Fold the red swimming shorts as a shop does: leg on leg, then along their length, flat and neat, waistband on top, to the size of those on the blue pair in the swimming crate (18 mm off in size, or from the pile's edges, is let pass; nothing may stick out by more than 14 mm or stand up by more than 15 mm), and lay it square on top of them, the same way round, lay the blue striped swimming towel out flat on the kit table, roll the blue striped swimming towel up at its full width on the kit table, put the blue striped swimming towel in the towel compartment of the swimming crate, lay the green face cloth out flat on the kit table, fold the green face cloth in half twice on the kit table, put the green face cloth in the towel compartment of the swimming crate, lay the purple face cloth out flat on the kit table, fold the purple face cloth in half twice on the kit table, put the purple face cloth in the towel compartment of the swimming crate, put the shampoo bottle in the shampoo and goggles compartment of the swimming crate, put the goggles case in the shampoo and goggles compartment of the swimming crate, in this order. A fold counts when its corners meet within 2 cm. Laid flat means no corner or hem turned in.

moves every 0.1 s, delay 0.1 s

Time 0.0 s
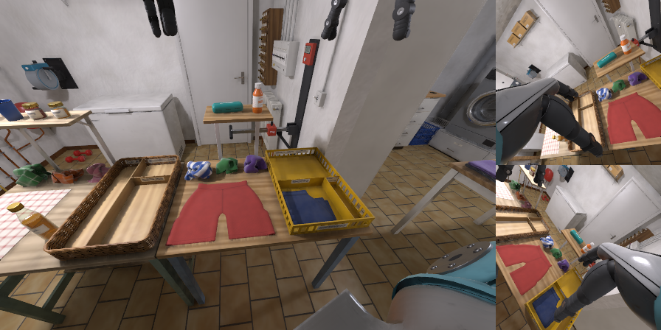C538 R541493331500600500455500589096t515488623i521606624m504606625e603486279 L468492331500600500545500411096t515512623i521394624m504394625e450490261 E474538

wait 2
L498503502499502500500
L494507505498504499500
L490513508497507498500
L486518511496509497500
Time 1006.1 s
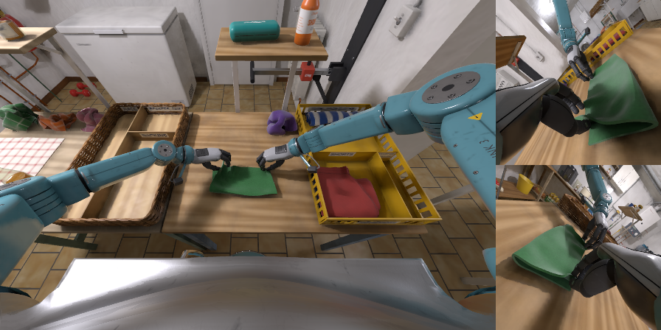C557 R517635338479598501402479507003t516541622i521557624m504560624e582538306 L473634339534593513413537467024t515473624i521434625m504434625e392572277 E500557

R502500499500500503500i500495499 L498500499m500504500
R503501499500500503500t500506498m500498500 L497501499t500498501i500503501m500504501
R502500500501500503500i500494499e510507495 L497500499t500497500i500504500m500504500
R502500500501500503500m500498500e510509495 L497500499t500496500i500504500m500504500
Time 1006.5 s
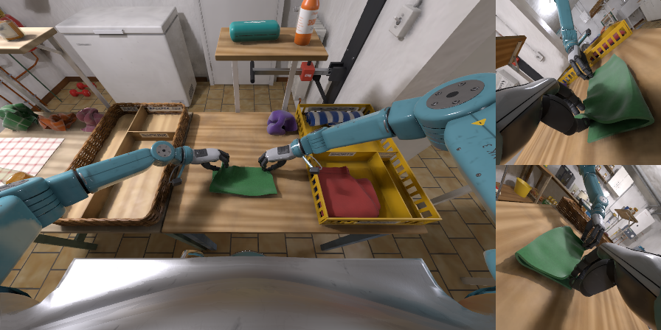C557 R518635337475597501403475507000t516541622i521556624m504557624e585541305 L472634338534593513413537467016t515469624i521438625m504438625e392572276 E500557

R503500500500501503500t500507498i499494498e509507495 Lt500497499i500503499m500501499
R502500500500501501500i499494498m500498500e506504497 L498500500t500492498i500505498m500502499
R501500500500501499500e504501498 L497500499t501488496i500508497m500504498
R500500499500502498500t500508497e503500499 Lm500504499
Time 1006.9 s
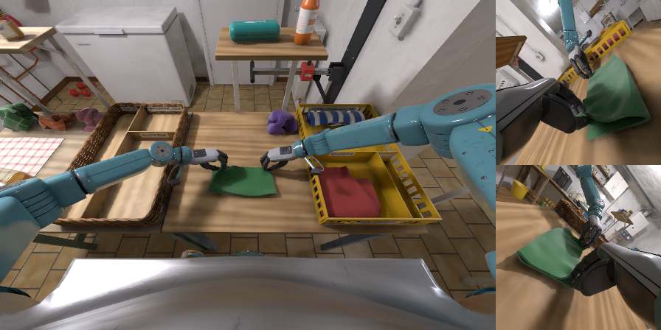C557 R519635337472596502404472508000t516542623i521556625m504555624e589543303 L471634338534593513413537467007t515464624i521443624m504441625e391572275 E500557

Ri500493497m500498499e502499499 L499500500
R501500500500501499500
hold
Ri499493498 Lt500493498
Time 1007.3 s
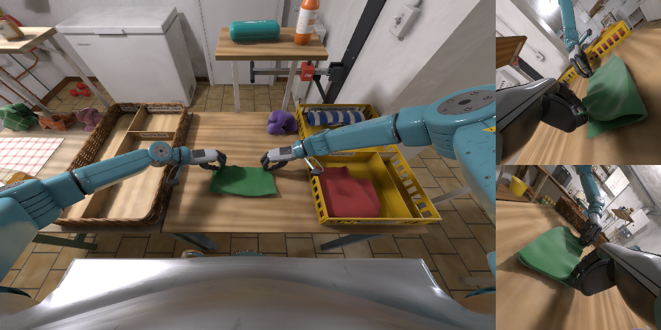C557 R519635337474597503404474510000t516542622i521556625m504554624e589543303 L471634338534593513413537467001t516461623i521445624m504444624e391572275 E500557

hold
Lm500502499
Lt500492497i499506498
Lm500503499
Ri500493497
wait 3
R501495500500501502500 L497496499500500499500
R502490499500503503500 L493491498501500498500
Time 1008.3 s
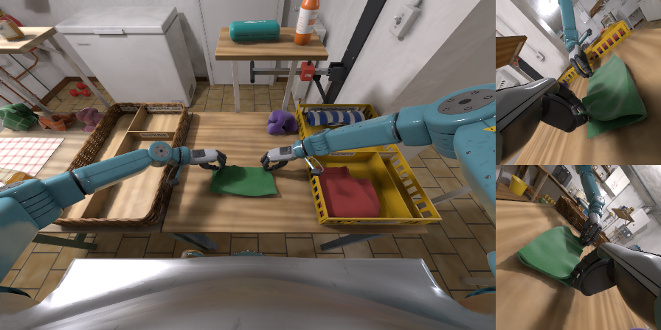C557 R520635337474597503404474510000t516542622i521556625m504553623e589543303 L471634338534593513413537467001t516461623i521445624m504444624e391572275 E500557

R503488499500503504500 L492489496501500498500
R502488498501503504500 L493490495501500498500
R502488498501503504500 L495490495501500498500
R502488498500503504500 L495490494500501498500
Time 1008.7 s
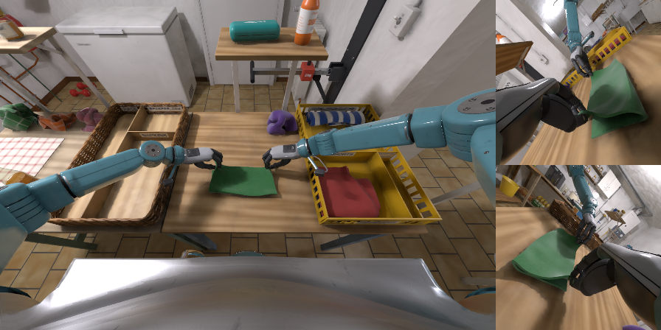C557 R520630337469595505406469514000t516542622i521556625m504553623e594542300 L468629336537592514414540468001t516460623i521445624m504444624e387570272 E500557

R502487496498503504500 L495489492498500497500
R501487493497503504500 L496489488497500497500
R501486489496502504500 L497488484496500497500e488489493
R501485485496502503500 L496487481496500497500
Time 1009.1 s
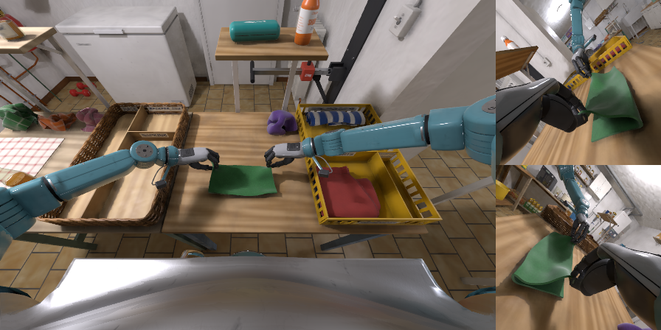C557 R521624334464593504409464519000t516542622i521556625m504553623e600540298 L466625332541591512416542467001t516460623i521445624m504444624e384569269 E500557

R501485484496502503500 L496488481496500497500
R501487485496502503500 L497490481496500497500
R501491489495502504500 L499492485496500497500
R501494493496503503500 L499494491496500498500
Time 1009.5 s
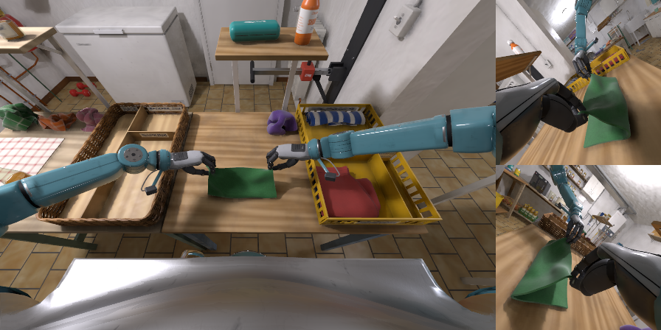C557 R521618328460592499411461524000t516542622i521556625m504553623e605537294 L465620324544589507418544464001t516460623i521445624m504444624e379564265 E500557

R501497497497502502500 L499497496497501499500
hold
R500500500
hold
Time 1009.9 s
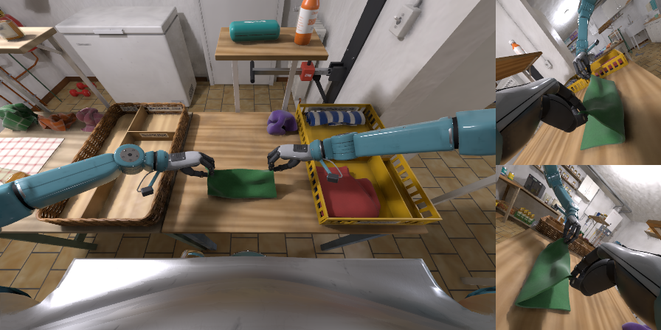C557 R521617327457590497413460528000t516542622i521556625m504553623e607537293 L465618322546589504418544463001t516460623i521445624m504444624e378563263 E500557

hold
R499505505502500500500 L500505505501500500500
R498510511503501499500 L499510510502500501500
R498512513503502499500 L498512511503500501500
R499512512503502499500 L498512511503499501500
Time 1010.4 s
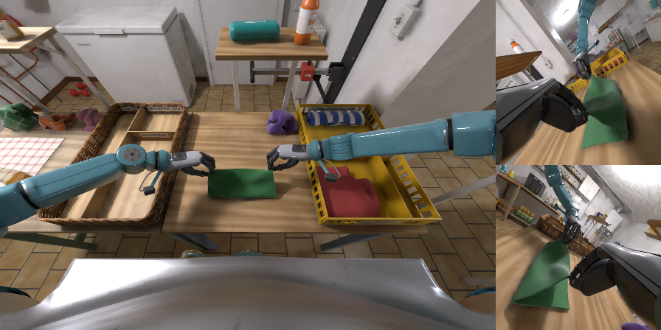C557 R521619329458591499413460527000t516542622i521556625m504553623e606539294 L465620324545589505418544464001t516460623i521445624m504444624e379565264 E500557

R500513510503502499500 L498512509503499501500
R499513509503502499500 L499512508503500501500
R499515508503502499500 L499513507504500501500
R500517507503502499500 L500514507504500502500
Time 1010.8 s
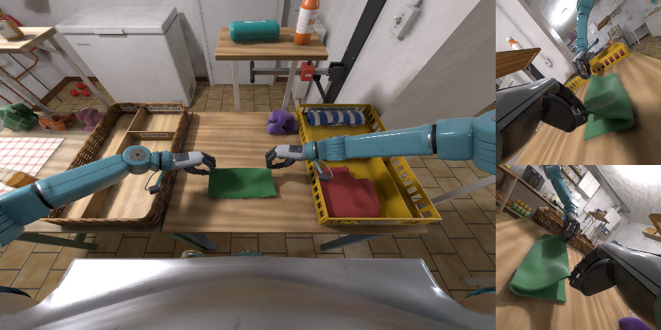C557 R520624334459591504413460528000t516542622i521556625m504553623e604544294 L464626328544589509417544465001t516460623i521445624m504444624e382569265 E500557

R501518506504501499500 L500515506503500502500
R500518505504501499500 L500515505503500501500
R499514503503502499500 L500512504503500501500
R500510502503502499500 L500509502503499501500
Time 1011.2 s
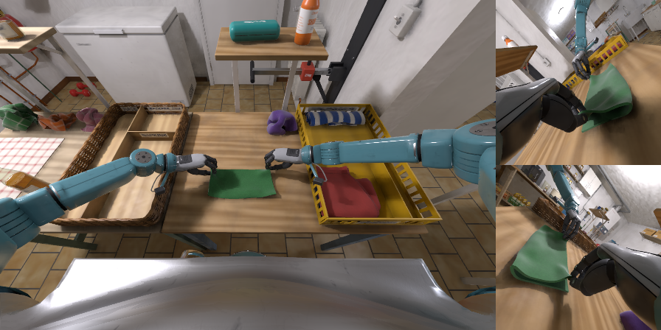C557 R520632336460591509413459528000t516542622i521556625m504553623e602551294 L464632331542590514416544468001t516460623i521445624m504444624e385573265 E500557

hold
hold
R500501500 L500500500
hold
